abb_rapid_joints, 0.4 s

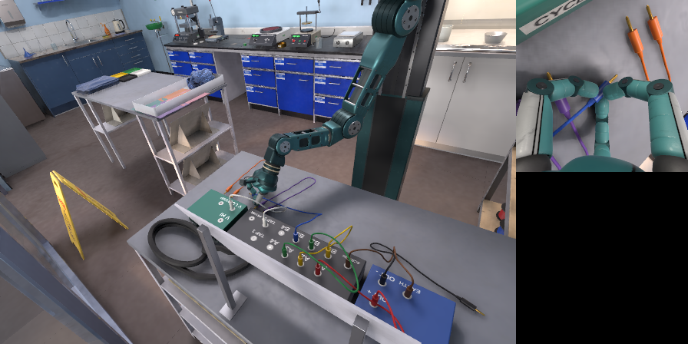R joints 30 20 79 13 -64 107, 505 -295 829, 4 -51 -86, -87 -44 23, 10, tips 0 -14 136, 9 5 134, -13 7 136. Torso joints 714. Base. Camera 1043 224 1503, -59 -54 -60, -59 79 -12
MoveAbsJ [30.3,19.6,79.1,13.1,-64.4,107.4], vmax, fine, tool0;
g_MoveTo 9.6;
Set_thumb [0.0,-14.1,136.3];
Set_index [9.2,5.3,134.1];
Set_middle [-12.6,7.3,136.1];
Set_torso [714.1];
Set_base [0.0,0.0,0.0];

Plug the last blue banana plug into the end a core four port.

MoveAbsJ [30.4,19.8,83.5,12.6,-68.8,108.5], vmax, fine, tool0;
g_MoveTo 6.8;
Set_thumb [0.0,-12.1,135.3];
Set_index [10.2,6.3,135.0];
Set_middle [-9.6,5.3,134.1];
Set_base [-0.1,0.0,0.0];
